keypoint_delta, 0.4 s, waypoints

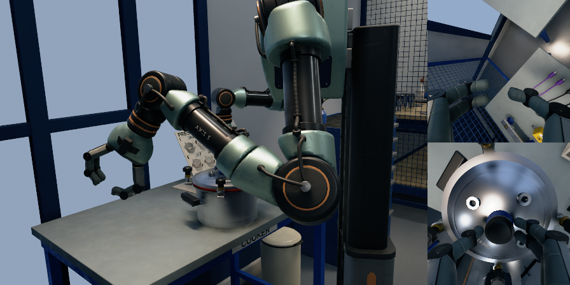R 27 350 1314, 0 100 0, 24 0 97, 48, tips 0 -33 145, 12 32 147, -12 32 146. L -230 237 732, -57 81 12, 80 58 -16, 25, tips 0 22 130, 12 -20 131, -12 -20 130. Base. Camera 556, -1 20 98, 100 4 0

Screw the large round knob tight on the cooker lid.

R502500500562499510437500491t500498500i500502500m500501500 L500500500t500501500i500500500m500500500 B500500500
